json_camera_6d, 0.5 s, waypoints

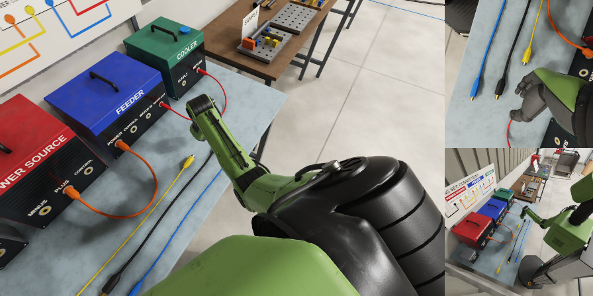R -42 -73 846, 43 -15 89, -66 62 43, 39, tips 15 20 124, 24 73 125, 7 73 125, -10 40 66. Base. Head -33 58. Camera 800, 0 -53 -85
{"arm": {"position": [-0.042, -0.073, 0.846], "rotation": [0.616, 0.771, -0.163, -0.661, 0.618, 0.426], "gripper": 0.039, "thumb": [0.015, 0.020, 0.124], "index": [0.024, 0.073, 0.125], "middle": [0.007, 0.073, 0.125], "ring": [-0.010, 0.040, 0.066]}, "base": [0.000, 0.000, 0.000], "head": [-0.577, 1.013]}

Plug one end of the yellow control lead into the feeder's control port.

{"arm": {"position": [-0.079, -0.035, 0.846], "rotation": [0.083, 0.997, 0.003, -0.922, 0.075, 0.381], "gripper": 0.039, "thumb": [0.016, 0.019, 0.124], "index": [0.024, 0.074, 0.125], "middle": [0.007, 0.073, 0.125], "ring": [-0.010, 0.041, 0.065]}, "base": [0.000, 0.000, 0.000], "head": [-0.576, 1.013]}
